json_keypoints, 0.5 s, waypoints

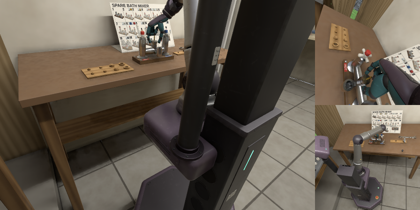R 543 -137 946, 0 0 -100, 64 77 0, 20, tips 10 23 124, 20 72 125, 7 45 69, -9 41 63, -22 40 57. Base. Camera -275 412 1151, 68 -50 -53, -56 -83 5
{"arm": {"points": [542.9, -137.5, 1065.5, 530.4, -152.5, 945.4, 556.0, -121.9, 945.6], "thumb": [9.7, 23.4, 124.3], "index": [20.1, 71.9, 125.4], "middle": [6.5, 44.6, 69.1], "ring": [-9.5, 41.0, 62.9], "little": [-21.6, 39.8, 56.7]}, "base": [0.0, 0.0, 0.000]}

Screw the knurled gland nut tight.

{"arm": {"points": [543.0, -137.3, 1065.4, 536.7, -144.8, 945.3, 549.8, -129.1, 945.4], "thumb": [4.4, 41.5, 123.5], "index": [27.2, 54.5, 122.9], "middle": [6.5, 44.6, 68.3], "ring": [-9.5, 41.0, 63.0], "little": [-21.4, 39.8, 56.9]}}
